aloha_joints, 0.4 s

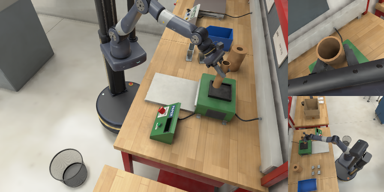R joints -23 45 50 0 31 0, 754 289 1168, 75 31 -59, 38 -92 0, 39. Torso joints 530. Camera 1186 -395 1831, -56 30 -77, 46 89 1
[-0.393, 0.793, 0.871, 0.007, 0.535, -0.005, 0.35, 0.530]

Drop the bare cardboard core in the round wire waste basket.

[-0.393, 0.786, 0.830, 0.007, 0.583, -0.004, 0.31, 0.530]
